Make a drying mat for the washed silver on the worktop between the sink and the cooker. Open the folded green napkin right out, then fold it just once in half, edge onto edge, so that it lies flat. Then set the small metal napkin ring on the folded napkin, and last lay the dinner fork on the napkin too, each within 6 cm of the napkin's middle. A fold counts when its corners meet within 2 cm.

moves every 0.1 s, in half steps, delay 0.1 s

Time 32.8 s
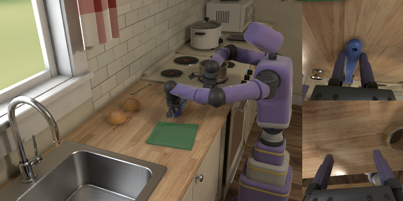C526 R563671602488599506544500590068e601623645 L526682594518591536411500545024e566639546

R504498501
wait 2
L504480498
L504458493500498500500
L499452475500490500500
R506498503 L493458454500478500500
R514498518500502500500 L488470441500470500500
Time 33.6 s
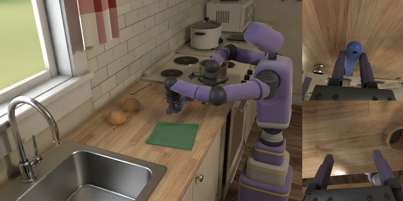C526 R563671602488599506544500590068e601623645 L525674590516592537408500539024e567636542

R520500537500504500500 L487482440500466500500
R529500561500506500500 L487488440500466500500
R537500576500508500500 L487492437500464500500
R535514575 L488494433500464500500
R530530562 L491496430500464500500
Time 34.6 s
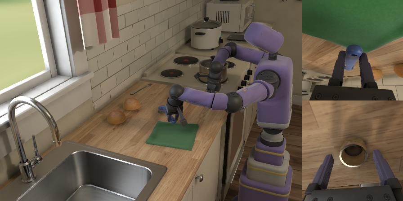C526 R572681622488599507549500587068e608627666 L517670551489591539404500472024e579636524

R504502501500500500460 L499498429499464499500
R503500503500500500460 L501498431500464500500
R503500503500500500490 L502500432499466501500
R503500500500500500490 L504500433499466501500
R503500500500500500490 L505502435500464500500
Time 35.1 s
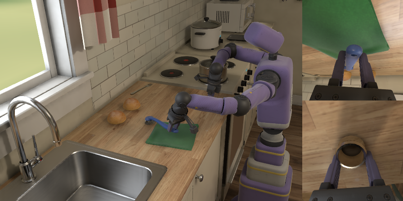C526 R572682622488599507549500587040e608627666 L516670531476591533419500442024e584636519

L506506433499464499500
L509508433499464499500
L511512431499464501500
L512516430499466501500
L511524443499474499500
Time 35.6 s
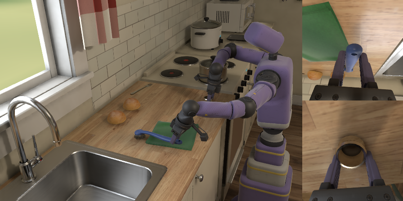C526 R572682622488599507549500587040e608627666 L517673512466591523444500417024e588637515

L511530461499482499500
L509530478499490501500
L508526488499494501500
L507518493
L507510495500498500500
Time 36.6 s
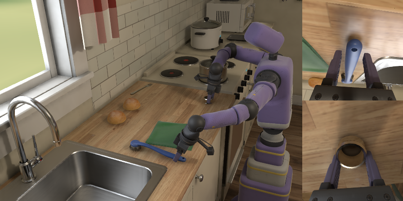C526 R572682622489599507549500587040e608627666 L519682502463591518455500411042e589638515

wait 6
L504496504
hold
L504498504
hold
hold
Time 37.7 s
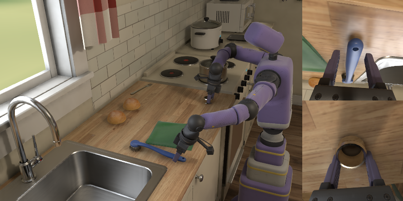C526 R572682622488599507549500587040e608627666 L518682503464591518455500411043e589638515

R499478504 L506476503
R491460510 L506454508499498499505
R469462529499504501500 L507448534500492497500
R446474548500508503500 L507454561500486494509
R437484564501512501500 L507470582498478490500
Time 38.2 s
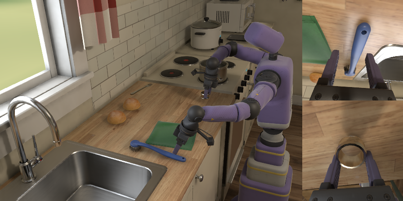C526 R565675628488599507551500586040e608625667 L519672509465592515461500408052e591637513

R439492574501514501500 L506488597497472489503
R451502585501514501500 L508500604497470489500
R464510591501512501500 L510510603499470489504
R475516588501510501500 L509518600499472489500
R484520574 L511524596499474489500
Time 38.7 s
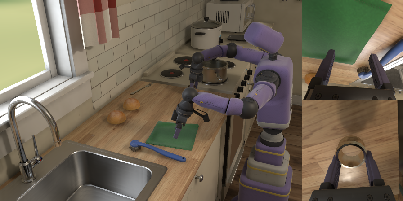C526 R551676651490599508561500579040e609628669 L520673536472596504487500401059e587637516

R493524550501502501500 L510530576500482492500
R499524528 L510534552500490494500
R501520514 L507532531
R503514508 L505528518
L506520511500500500500
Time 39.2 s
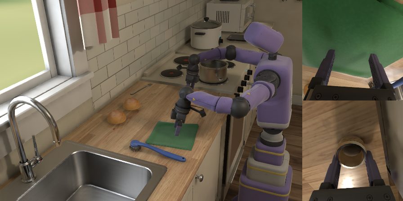C526 R549682659489599509562500579040e609632670 L521682549476597500497500400059e582639520

R506502503500502500522 L505512507
R504500501 L504504504
L503500503
hold
hold
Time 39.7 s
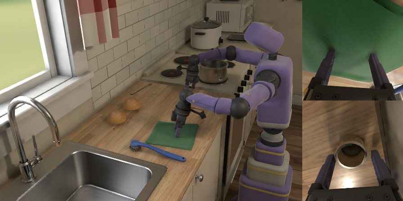C526 R549682659490599509562500578062e609632670 L521684549476597500497500400059e582639520

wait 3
R506482500 L504502501
R506466500499500501503 L504504504
R504458501 L511504521
R503458503 L521504543500502500500
R503464500 L529504564500504500500
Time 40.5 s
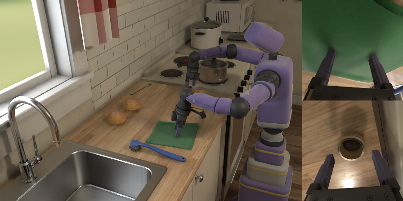C526 R550675659489599508562500578065e610628670 L523684552476597501497500400058e581640521

R503472500 L537504579499506499500e478498521
R504484501 L541504588499508499500
L543504593501508499500
L545504594501506499500
L545504594500506500500
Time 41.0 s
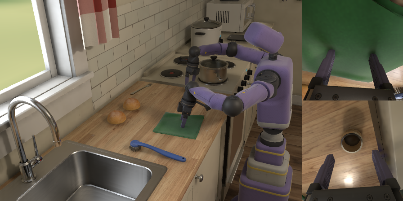C526 R549670659489599508562500578065e610626669 L531684572476597502492500400058e577639526

L545504594500508500500
L545504594499508499500
L543504590499506499500
L541504586501506499500e472498569
L535504575501506499500e479498565
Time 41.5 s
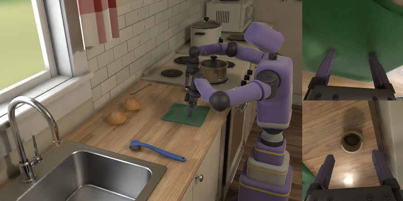C526 R549670659489599508562500578065e610626669 L543684600476597503486500401058e566640545

L530504562500506500500
L525504547
L519504533500502500500
L511504518
hold
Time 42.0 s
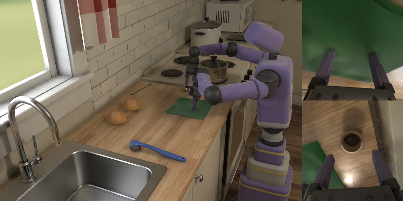C526 R549670659489599508562500578065e610626669 L549684613476597504482500402058e564641555

L504504501
hold
L503500500
L501482499
L495460493500500500491
L479448473500496503495
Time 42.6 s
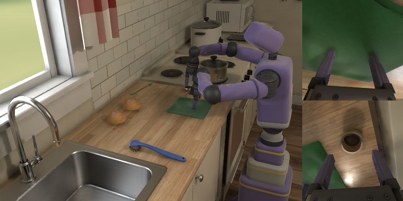C526 R549671659489599508562500578065e610626669 L548681613476597504482500402059e564639555

R506498497501498501500 L461448451499488504489
R508496483501492501500 L447458433499482507500
R511492467500486503500 L439470424499480510490
R514490448500478506500 L435478420498478511500
R518490435500472508500 L436484418498478511494
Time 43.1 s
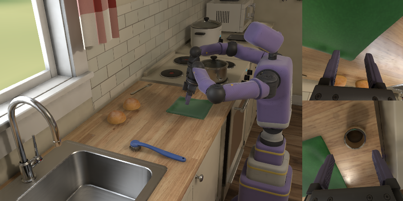C526 R550669654487599508556501583065e610625670 L535670597471596501496499400042e567635543

R518490430499468510500 L435488417498476511500
R516492426499466510492 L433488418498476511495e510494477
R513496426499466510500 L436490421498476511500e508494485
R512498427500466508485 L440492427498476511497e504498493
R510500426500466508500 L450494436499480510500
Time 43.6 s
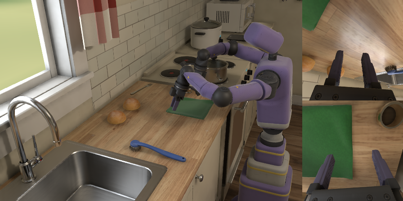C526 R554668634476597503527504596052e609624667 L516667575463593492518499402028e570634536

R512502427499466510493 L459494447499482510500
R510502429499466510500 L471496460499486507500
R508504432498466509493 L479498473497490506500
R505506432500466508500e484500464 L489498485
R503506430500464508496e484500461 L500498497500498503497
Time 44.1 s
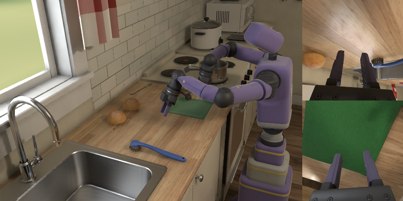C526 R555669613468595494495505600036e605624660 L506667563459590486531500405028e570635536

R501506431499464510500e484512464
R498510431499466510497 L504498501
R495514437499468510500
R496516442499472510500
R498518452500474508500
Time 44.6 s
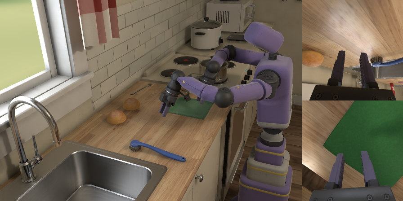C526 R554672594464592483463502593029e601627649 L506667563458590487531500405025e570634535

R498516460500478506497
R497512470499484504500
R499508480499490504500
R501502490500494503500
hold
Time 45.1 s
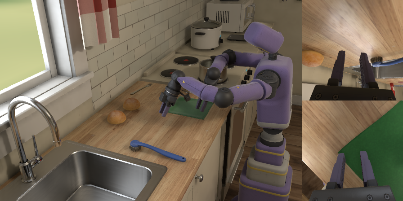C526 R552676586463590478449500586026e600630644 L506667563458590487531500405025e570634536

hold
hold
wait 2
L504498498
hold
hold
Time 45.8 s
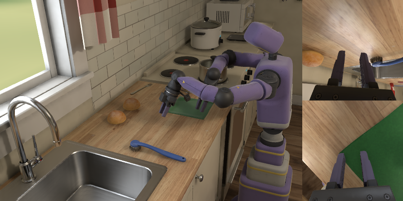C526 R552676585463590477448500585026e600630644 L506667563458590487531500405025e570634535

hold
R504512501
R506524503
R506530503
R504528501
R504522501
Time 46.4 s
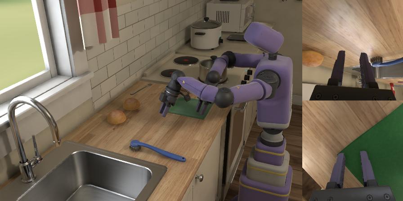C526 R553681585463590477448500585026e599633644 L506667563458590487531500405025e571634535

R504514501
hold
R504504501
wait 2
R504502501
R504498501
hold
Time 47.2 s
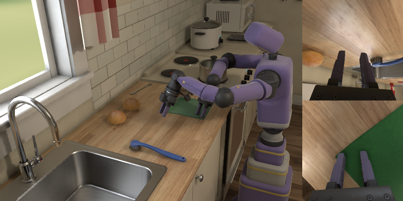C526 R553683585463590477448500585026e599634644 L506667563458590487531500405025e570635535

hold
L504498501
hold
hold
hold
R504500501500500500492
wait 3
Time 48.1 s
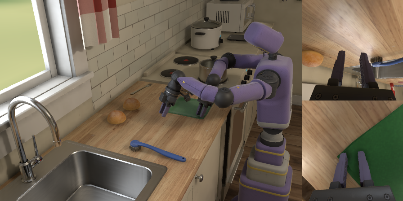C526 R553683585463590477448500585018e599634644 L506667563458590487531500405025e570635535

R503498503500500500496
hold
R504500501
R504500501499500501493
R504500501499500501493
